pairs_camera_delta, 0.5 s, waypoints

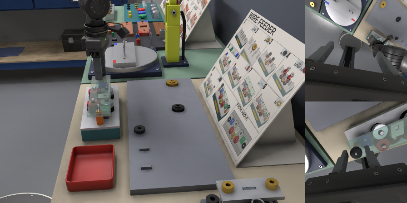R -160 -89 1042, 1 88 47, -6 47 -88, 43. L -174 -470 1016, 2 88 47, 38 43 -82, 110. Camera 504, -2 -88 -47

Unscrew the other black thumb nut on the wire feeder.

R: position x=+0 y=+0 z=+0 rotation rx=+0.0 ry=-0.1 rz=+0.0 grip=-6 | L: position x=+0 y=+0 z=+0
